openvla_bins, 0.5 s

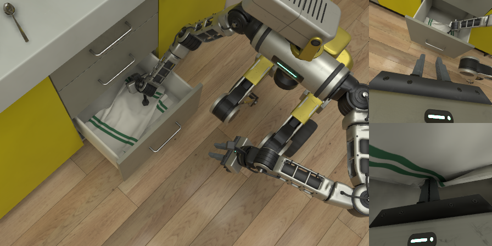R -245 -205 1806, -44 -27 86, -83 49 -27, 2. L 104 93 1280, -65 -8 75, 52 -77 37, 28. Camera 1765, 6 -39 -92

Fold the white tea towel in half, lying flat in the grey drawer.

100 101 123 154 103 118 7 128 128 128 128 128 128 64
